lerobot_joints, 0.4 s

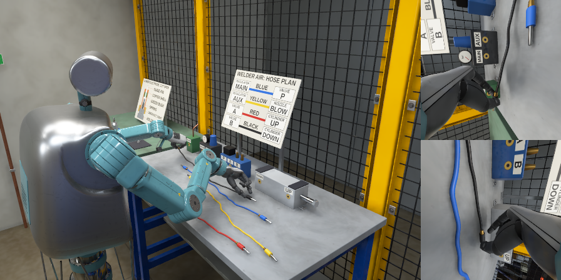R joints 46 4 -44 81 -23 -85 8, 611 -157 875, 18 -68 -71, 96 26 0, 14, tips 15 27 125, 15 67 125, 6 44 74. L joints 41 46 -37 99 11 -66 -2, 604 389 911, 29 64 -71, -91 41 0, 2, tips 15 -35 124, 16 -58 126, 7 -45 62. Torso joints 299. Base. Camera -181 -1067 1534, 53 78 -34, 82 -57 -2
{"right_j1.pos": 45.8, "right_j2.pos": 4.4, "right_j3.pos": -44.2, "right_j4.pos": 80.6, "right_j5.pos": -22.5, "right_j6.pos": -84.9, "right_j7.pos": 8.0, "right_grip.pos": 15, "right_thumb_x.pos": 15.0, "right_thumb_y.pos": 26.6, "right_thumb_z.pos": 124.6, "right_index_x.pos": 15.2, "right_index_y.pos": 67.4, "right_index_z.pos": 125.5, "right_middle_x.pos": 6.3, "right_middle_y.pos": 44.0, "right_middle_z.pos": 73.9, "left_j1.pos": 41.4, "left_j2.pos": 45.7, "left_j3.pos": -36.7, "left_j4.pos": 99.1, "left_j5.pos": 10.9, "left_j6.pos": -66.2, "left_j7.pos": -2.0, "left_grip.pos": 2, "left_thumb_x.pos": 15.2, "left_thumb_y.pos": -34.6, "left_thumb_z.pos": 124.4, "left_index_x.pos": 15.7, "left_index_y.pos": -58.5, "left_index_z.pos": 125.5, "left_middle_x.pos": 6.6, "left_middle_y.pos": -45.0, "left_middle_z.pos": 62.4, "t1.pos": 299.4, "forward.pos": 0.0, "left.pos": 0.0, "turn_left.pos": 0.0}

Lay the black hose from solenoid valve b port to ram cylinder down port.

{"right_j1.pos": 45.0, "right_j2.pos": 4.3, "right_j3.pos": -44.5, "right_j4.pos": 78.7, "right_j5.pos": -23.2, "right_j6.pos": -82.8, "right_j7.pos": 9.4, "right_grip.pos": 15, "right_thumb_x.pos": 14.8, "right_thumb_y.pos": 26.6, "right_thumb_z.pos": 124.6, "right_index_x.pos": 14.3, "right_index_y.pos": 67.4, "right_index_z.pos": 125.8, "right_middle_x.pos": 6.2, "right_middle_y.pos": 44.0, "right_middle_z.pos": 74.0, "left_j1.pos": 41.4, "left_j2.pos": 45.6, "left_j3.pos": -36.7, "left_j4.pos": 99.0, "left_j5.pos": 10.9, "left_j6.pos": -66.2, "left_j7.pos": -2.0, "left_grip.pos": 0, "left_thumb_x.pos": 16.9, "left_thumb_y.pos": -44.4, "left_thumb_z.pos": 121.4, "left_index_x.pos": 16.8, "left_index_y.pos": -50.2, "left_index_z.pos": 123.3, "left_middle_x.pos": 6.5, "left_middle_y.pos": -45.0, "left_middle_z.pos": 62.2, "t1.pos": 299.4, "forward.pos": 0.0, "left.pos": -0.2, "turn_left.pos": 0.0}
